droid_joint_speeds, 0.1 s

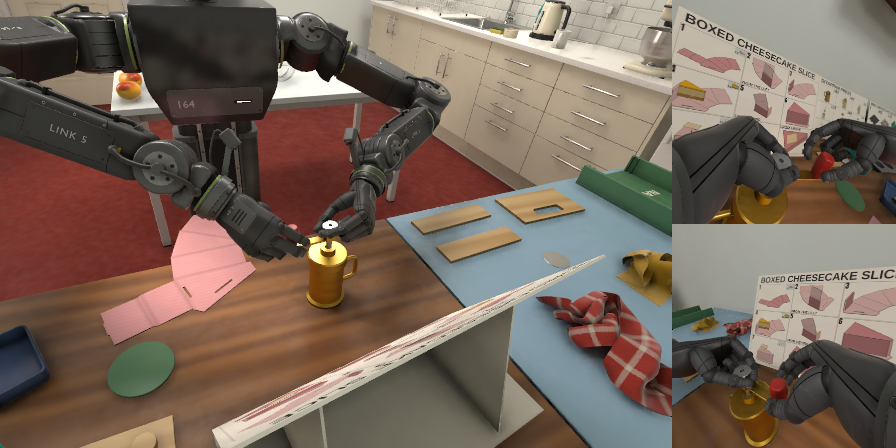R joints 100 29 -114 101 70 -15 87, 524 66 957, -23 67 -71, 95 32 0, 24, tips 14 21 104, 20 58 106, 5 57 105, -8 34 56, -18 33 50. L joints 43 63 -59 120 41 -21 102, 517 114 952, 14 -90 -42, -99 -15 0, 0, tips 16 -30 102, 15 -41 102, 5 -40 52, -9 -35 47, -18 -35 43. Torso joints 680. Base. Camera 957 -46 1316, -74 31 -59, 34 94 7

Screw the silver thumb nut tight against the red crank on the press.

[0.00, 0.00, -0.01, -0.01, 0.01, 0.01, -0.01, 0.89, 0.000, 0.000, 0.000, 0.000, 0.000, 0.000, 0.000, 0.000, 0.000, 0.000, 0.000, 0.000, 0.000, 0.000, 0.000, 0.90, 0.14, -0.96, -0.25, 1.33, 0.51, -1.09, 1.00, 0.000, 0.000, 0.000, 0.000, 0.000, 0.000, 0.000, 0.000, 0.000, 0.000, 0.000, 0.000, 0.000, 0.000, 0.000, 0.001, 0.000, 0.000, 0.00]
